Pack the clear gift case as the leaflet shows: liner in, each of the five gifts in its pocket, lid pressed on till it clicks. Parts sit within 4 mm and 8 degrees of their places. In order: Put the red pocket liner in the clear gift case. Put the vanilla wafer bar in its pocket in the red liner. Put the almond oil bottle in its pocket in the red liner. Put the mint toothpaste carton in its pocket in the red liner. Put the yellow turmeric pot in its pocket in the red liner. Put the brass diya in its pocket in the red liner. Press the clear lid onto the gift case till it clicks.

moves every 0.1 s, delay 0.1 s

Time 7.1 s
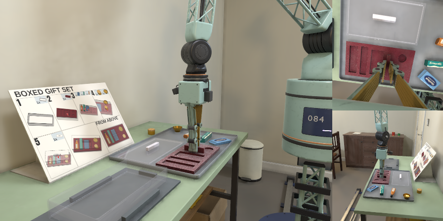C510 R524570479500600500548500588011e548370487

R498471498
R494465493
R485463480
R476468468
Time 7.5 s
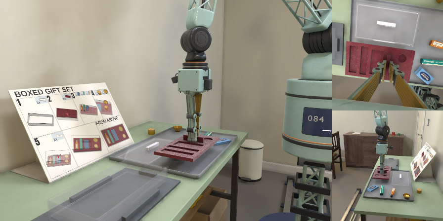C510 R522557477499600500548501588011e554361489

R469478458
R465487454
R464495452499500502500
R464499452
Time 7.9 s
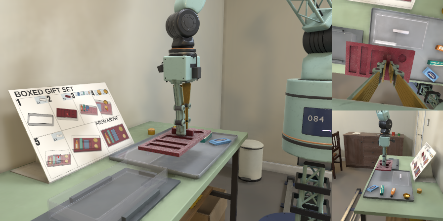C510 R508549457501600502548498588011e559361479

R464501452498500504500
R464501452498500504500
R464501452498500504500
R464501452498500504500
